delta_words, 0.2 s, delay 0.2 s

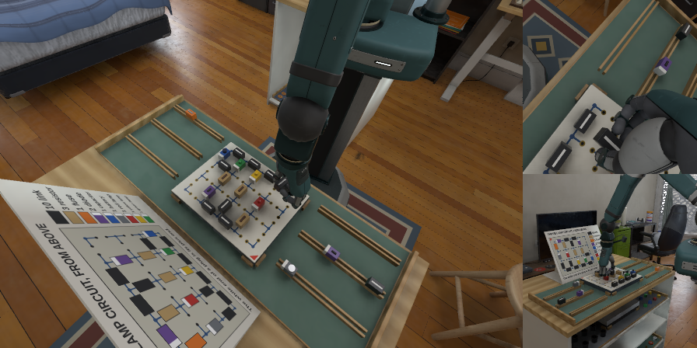R 63 492 317, -42 80 43, 56 60 -57, 10, tips 17 47 121, 22 70 99, 5 73 105. Base. Camera 599, 4 83 56, 100 -5 0

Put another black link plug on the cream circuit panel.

R left 13 down 3 away 13 ccw 6 close 10t501508497i500499500m500499500 B500500500
